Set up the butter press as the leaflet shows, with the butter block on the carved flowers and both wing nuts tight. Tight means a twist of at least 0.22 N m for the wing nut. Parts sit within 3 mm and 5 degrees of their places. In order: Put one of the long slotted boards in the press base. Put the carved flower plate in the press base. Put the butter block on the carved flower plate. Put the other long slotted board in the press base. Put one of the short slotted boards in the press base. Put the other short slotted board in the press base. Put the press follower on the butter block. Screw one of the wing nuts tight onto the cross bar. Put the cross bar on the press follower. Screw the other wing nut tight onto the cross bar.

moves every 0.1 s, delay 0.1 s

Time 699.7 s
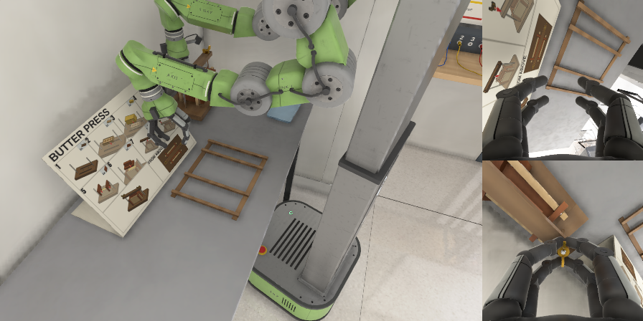C546 R445658508501600500544500410000t519497645i518510645m482506646r482493645e522601495 L451660428526596489597474497046t518530646i518469647m482469646r482531646e508605412

R501499500500519500500
R501499500500538500500
R501499500500546500500
R501499500500544500500
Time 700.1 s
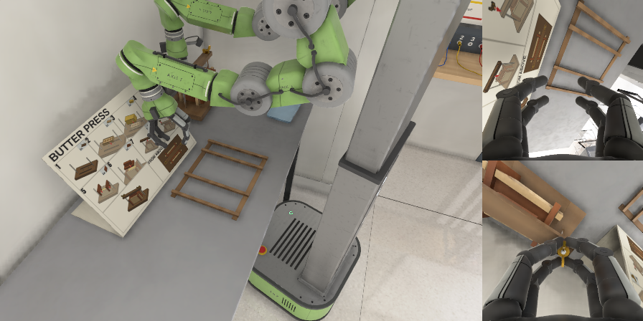C546 R445658508501600500510500401000t519497645i518510645m482506646r482493645e521601495 L452660428526596489597474497046t518530646i518469647m482469646r482531646e508605412

R501499500500529500500
hold
hold
hold
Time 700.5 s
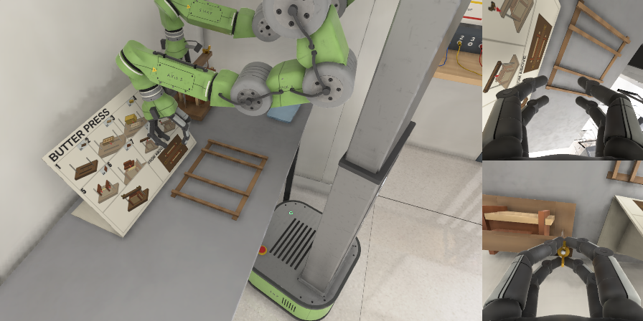C546 R445658508501600500476500403000t519497645i518510645m482506646r482493645e521602495 L452660428526596489597474497046t518530646i518469647m482469646r482531646e508605412

R501499500500519500500
R501499500500538500500
R501499500500547501500
R501499500500545501500
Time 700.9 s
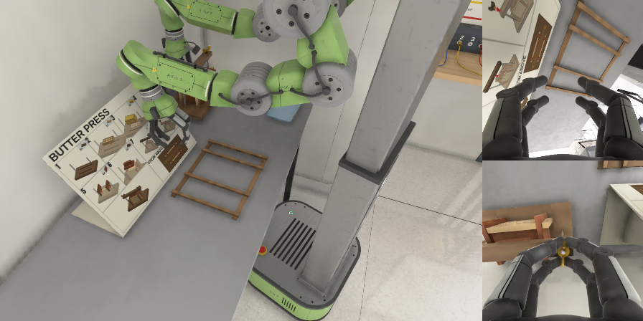C546 R445658508501600499444500417000t519497645i518510645m482506646r482493645e522603495 L452660428526596489597474497046t518530646i518469647m482469646r482531646e508605412

R501499500500528500500
R500499500500510500500
hold
hold
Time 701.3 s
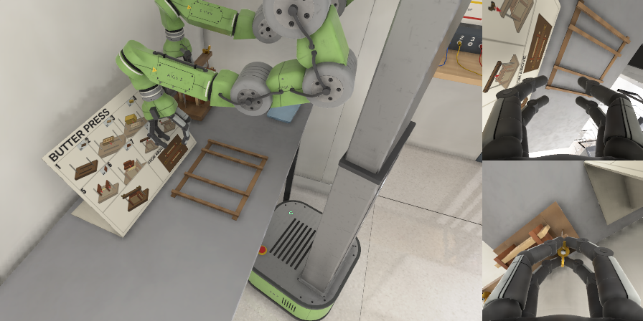C546 R445658508500600499419500441000t519496645i518510645m482506646r482493645e522603495 L452660428526596489597474497046t518530646i518469647m482469646r482531646e508605412

R500498500500519500500
R500498500500538500500
R500499500500547500500
R500499501500544500500
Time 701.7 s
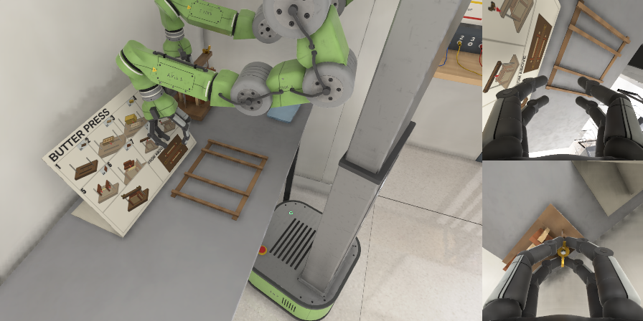C546 R445658508500600499404500473000t519496645i518510645m482506646r482493645e521603495 L452660428526596489597474497046t518530646i518469647m482469646r482531646e508605412

R500499501500528500500
hold
R500498501501502501500
hold
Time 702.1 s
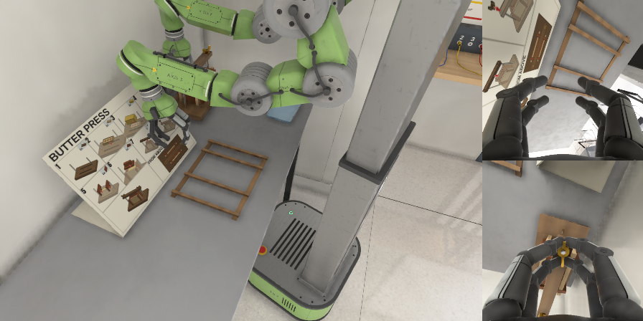C546 R445658509500600499400500507000t519496645i518510645m482506646r482493645e521603495 L452660428526596489597474497046t518530646i518469647m482469646r482531646e508605412

hold
R500499501500517500500
R500499501500536500500
R500499501500544501500
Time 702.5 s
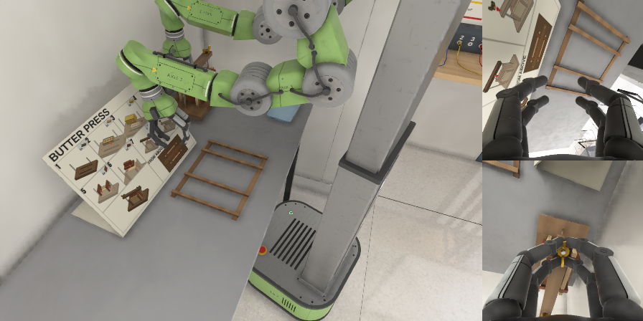C546 R446658508500600500403500524000t519496645i518510645m482506646r482493645e521604495 L452660428526596489597474497046t518530646i518469647m482469646r482531646e508605412

R500499501500542501500
R500499501500526500500
R500499501500510500500
hold
